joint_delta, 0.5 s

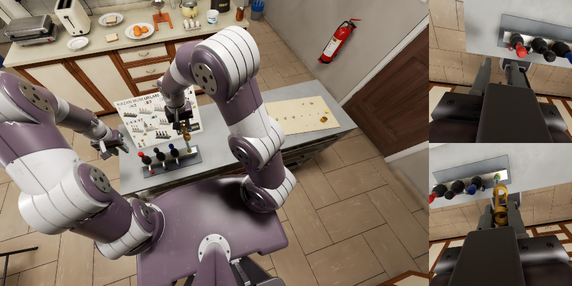R joints -30 33 -8 112 0 43 30, 405 9 1142, 0 -1 -100, 1 -100 1, 27. L joints 18 21 21 109 1 29 -19, 396 297 1081, 0 -1 -100, 1 -100 1, 33. Torso joints 856. Base. Camera 5 -15 1713, 45 -13 -89, -27 -96 0

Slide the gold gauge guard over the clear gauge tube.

R489508499487504505509494 L515503499494492502492501 B500500500
